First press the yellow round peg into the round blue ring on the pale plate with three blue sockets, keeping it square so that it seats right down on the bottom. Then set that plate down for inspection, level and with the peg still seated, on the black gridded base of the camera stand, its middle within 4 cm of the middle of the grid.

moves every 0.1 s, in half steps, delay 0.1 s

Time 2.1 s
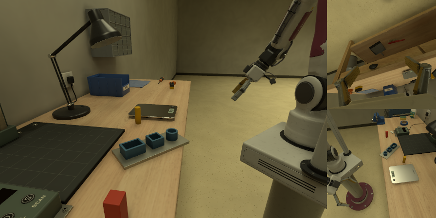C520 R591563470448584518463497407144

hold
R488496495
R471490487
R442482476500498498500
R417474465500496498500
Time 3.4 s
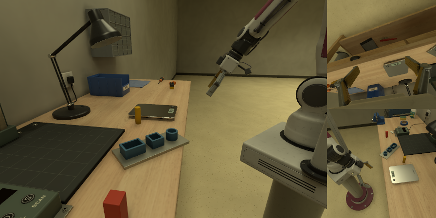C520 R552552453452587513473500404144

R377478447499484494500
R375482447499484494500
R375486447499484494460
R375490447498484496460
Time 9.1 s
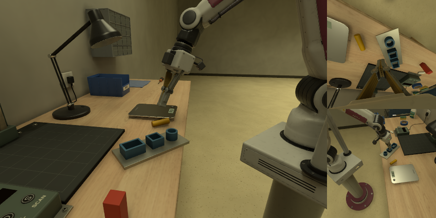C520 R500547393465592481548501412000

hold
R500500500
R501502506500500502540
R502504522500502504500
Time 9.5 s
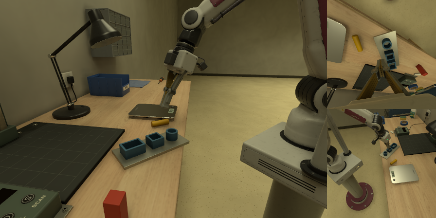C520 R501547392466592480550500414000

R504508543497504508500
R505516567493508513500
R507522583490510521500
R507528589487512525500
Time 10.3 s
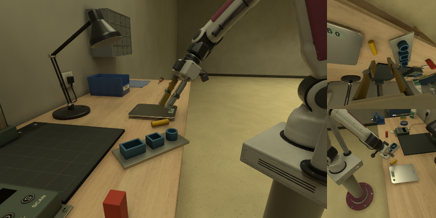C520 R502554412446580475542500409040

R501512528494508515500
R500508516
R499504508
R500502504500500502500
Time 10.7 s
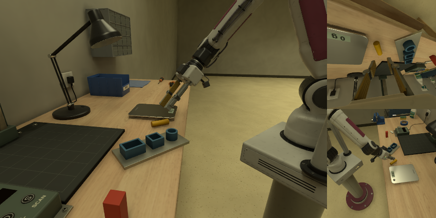C520 R503556417439575475538500408040

hold
hold
hold
R500518500
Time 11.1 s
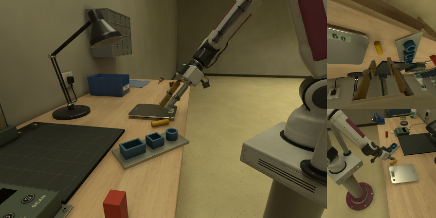C520 R503556418438574474538500408040

R500538500
R498560500498498500500
R498570500
R500568500
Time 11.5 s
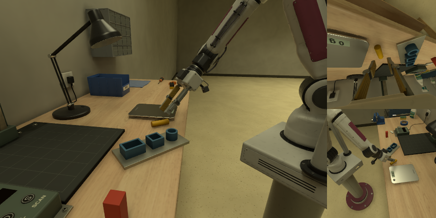C520 R502563418438574474539500408040

R500560498
R500544500
R500532500
hold
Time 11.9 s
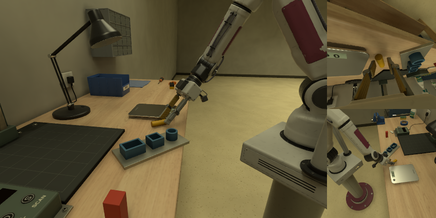C520 R502572417438574473539499408040

hold
hold
R500500500500500498460
hold
hold
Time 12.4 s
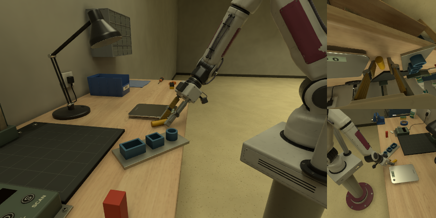C520 R503574417439574473539499408040

hold
hold
hold
hold
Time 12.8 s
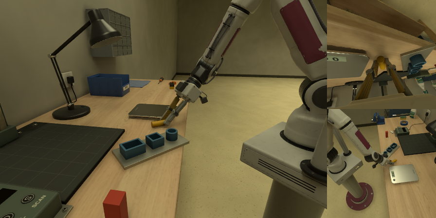C520 R502574417439575473539499408024

hold
R500494500
R500488500
R500480500
R500474500
R500466500
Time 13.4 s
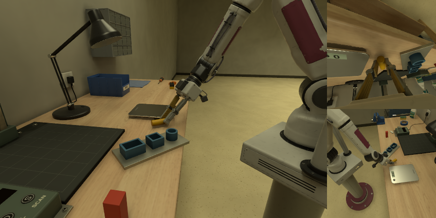C520 R502572417439575473539499408024

R500460500
R500454500502498502500
R500450500506494503500
R500446500511486507500
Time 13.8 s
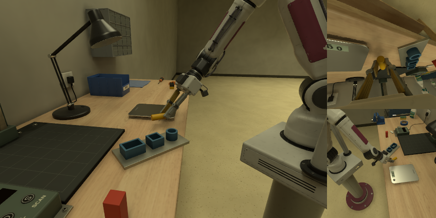C520 R502565417439574473540500408024

R500444498517476510500
R500444496525464513500
R501444494532454517500
R503446490542444523500
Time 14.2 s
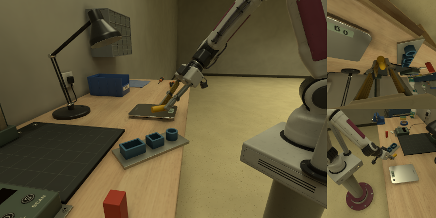C520 R503556417438574473552512416024

R504448484547434527500
R506452477557424532500
R507456469561418535500
R510464461564414537500
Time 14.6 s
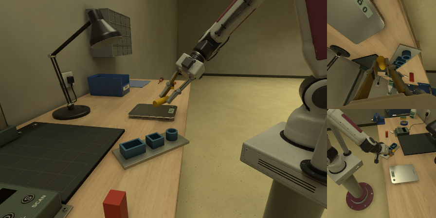C520 R503547414438573470575543449024

R511472457564414539500
R511480453564416539500
R511486453562420539500
R511492453560424539500
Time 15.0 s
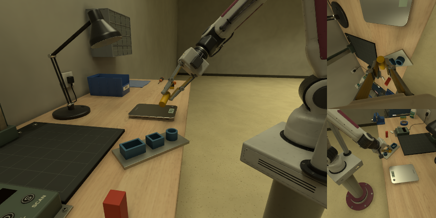C520 R505542407438571467573568508024

R513496453558424538500
R513500453558424538500
R511500455558426538500
R511502457558428538500
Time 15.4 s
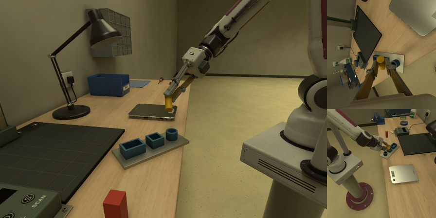C520 R507542399438569464543569558024

R510502461556428540500
R510506463556428540500
R508510467554430540500
R507516469554434540500
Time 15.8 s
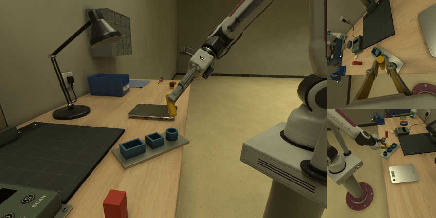C520 R508542393438568460498549587024

R507520473552438538500
R506524479547444535500
R504526484541452530500
R503526490532460525500
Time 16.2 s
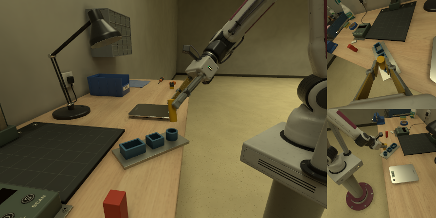C520 R510546388438566458459518589024

R501524494524470519500
R500520498515482512500
R500516500509490507500
R502514500
